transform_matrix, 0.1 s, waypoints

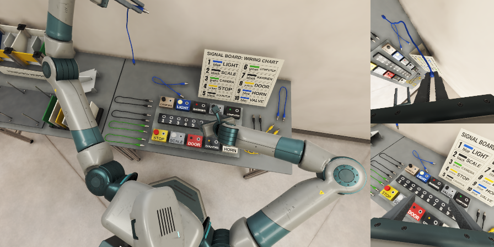R 515 28 255, 40 41 -82, 72 -70 0, 100. L 668 447 567, 44 -55 -71, 87 5 50, 12. Base. Camera 150 -53 1157, 30 17 -94, 50 -87 0
right matrix: 0.573 0.717 0.396 0.515 0.590 -0.697 0.409 0.028 0.569 -0.001 -0.822 0.255; gripper: 0.100
left matrix: 0.239 0.865 0.440 0.668 0.836 0.047 -0.546 0.447 -0.494 0.499 -0.712 0.567; gripper: 0.012
base: 0.000 0.000 0.000

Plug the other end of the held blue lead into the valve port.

left matrix: 0.234 0.868 0.437 0.668 0.833 0.053 -0.551 0.448 -0.502 0.493 -0.711 0.567; gripper: 0.000
